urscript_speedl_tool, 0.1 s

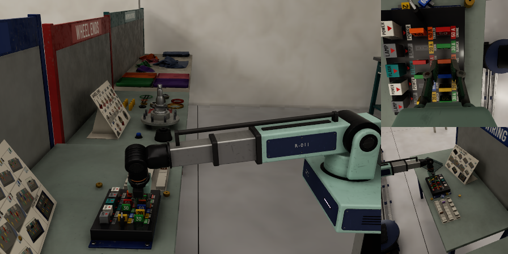R -154 661 1123, 1 91 42, 100 0 -2, 28. Base. Camera 1578, 1 32 95, 100 -2 0

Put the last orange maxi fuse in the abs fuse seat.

speedl(in_tool([0.005, 0.000, 0.000, 0.00, 0.00, 0.00]), a=5)
rq_move(144)
set_base([0.000, 0.000, 0.00])
